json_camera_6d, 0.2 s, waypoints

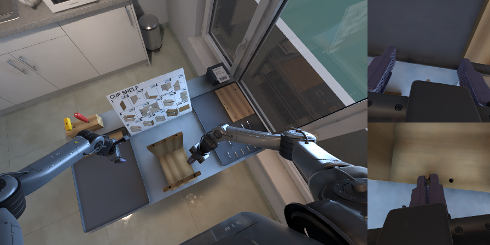R 38 223 906, -45 61 65, -63 -73 25, 6. L -352 166 872, 1 32 95, -39 -87 30, 94. Base. Camera 965, 0 -33 -94
{"right": {"position": [0.038, 0.223, 0.906], "rotation": [-0.628, 0.298, -0.718, -0.633, -0.733, 0.249], "gripper": 0.006}, "left": {"position": [-0.352, 0.166, 0.872], "rotation": [-0.919, 0.374, -0.121, -0.393, -0.870, 0.299], "gripper": 0.094}, "base": [0.000, 0.000, 0.000]}

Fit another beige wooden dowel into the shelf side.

{"right": {"position": [0.038, 0.225, 0.910], "rotation": [-0.631, 0.301, -0.715, -0.632, -0.734, 0.249], "gripper": 0.004}, "left": {"position": [-0.353, 0.166, 0.872], "rotation": [-0.919, 0.374, -0.122, -0.393, -0.870, 0.299], "gripper": 0.094}, "base": [0.000, 0.000, 0.000]}
